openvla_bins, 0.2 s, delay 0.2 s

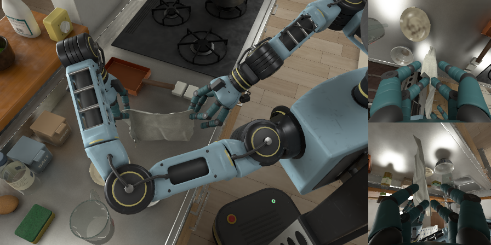R 35 -21 790, -70 56 45, 30 79 -53, 40, tips 19 -28 131, 19 28 131, -19 8 131, -19 -8 131. L -174 -27 796, 22 55 81, 9 -83 55, 31, tips 19 24 131, 19 -24 131, -19 -8 130, -19 8 131. Camera 895, 0 -55 -83

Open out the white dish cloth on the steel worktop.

128 130 128 128 128 128 90 128 128 128 128 128 128 128 128 128 128 128 128 128 130 127 128 128 128 72 128 128 128 128 128 128 128 128 128 128 128 128
